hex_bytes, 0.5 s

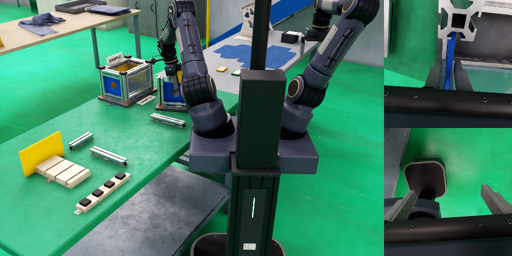R 532 537 1595, 0 100 0, 100 0 -4, 110. L -78 751 1790, 20 98 -4, 18 0 98, 21. Base. Camera 888, 0 49 87, 100 0 0

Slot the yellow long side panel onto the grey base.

8008008008008008000007C880B6F7800800800B90800800800
